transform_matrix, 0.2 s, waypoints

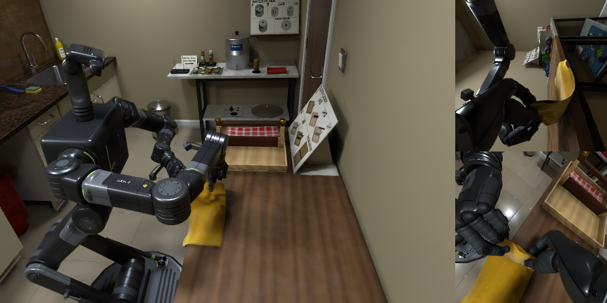R 420 -2 84, -12 -35 -93, 5 93 -36, 0, tips 15 39 126, 24 49 125, 7 51 127, -10 43 56, -22 42 51. L 351 -2 88, 82 -30 -48, 7 90 -44, 0, tips 15 -38 124, 23 -53 125, 6 -53 125, -10 -42 59, -21 -41 53. Base. Camera 518 -932 833, -3 84 -54, 100 0 -4
right matrix: -0.991 0.049 -0.125 0.420 0.090 0.933 -0.347 -0.002 0.099 -0.355 -0.929 0.084; gripper: 0.000; thumb: 0.015 0.039 0.126; index: 0.024 0.049 0.125; middle: 0.007 0.051 0.127; ring: -0.010 0.043 0.056; little: -0.022 0.042 0.051
left matrix: -0.562 0.068 0.824 0.351 -0.331 0.895 -0.299 -0.002 -0.758 -0.440 -0.481 0.088; gripper: 0.000; thumb: 0.015 -0.038 0.124; index: 0.023 -0.053 0.125; middle: 0.006 -0.053 0.125; ring: -0.010 -0.042 0.059; little: -0.021 -0.041 0.053
base: 0.000 0.000 0.000

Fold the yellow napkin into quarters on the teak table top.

right matrix: -0.993 0.067 -0.100 0.418 0.093 0.955 -0.281 -0.018 0.077 -0.288 -0.955 0.088; thumb: 0.016 0.057 0.120; index: 0.022 0.041 0.123; middle: 0.006 0.042 0.122; little: -0.021 0.041 0.051
left matrix: -0.560 0.142 0.816 0.347 -0.219 0.925 -0.311 -0.016 -0.799 -0.353 -0.487 0.091; thumb: 0.016 -0.042 0.123; index: 0.023 -0.051 0.125; middle: 0.006 -0.051 0.124; ring: -0.011 -0.042 0.059
